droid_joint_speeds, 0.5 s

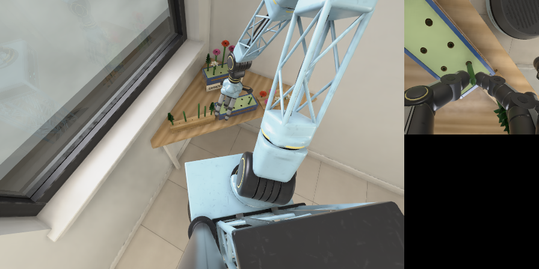R joints 22 30 17 130 -16 26 -137, 530 -45 904, -5 4 -100, -82 57 7, 4, tips 0 -14 175, 30 95 176, 0 13 178, -30 95 176. Torso joints 538. Camera 0 194 1667, 42 -7 -90, -16 -99 0

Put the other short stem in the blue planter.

[-0.02, 0.02, -0.02, 0.00, 0.00, -0.03, 0.00, 0.92, 0.000, -0.022, 0.004, 0.000, 0.006, -0.002, 0.000, 0.029, 0.007, 0.000, 0.007, -0.003, -0.001]
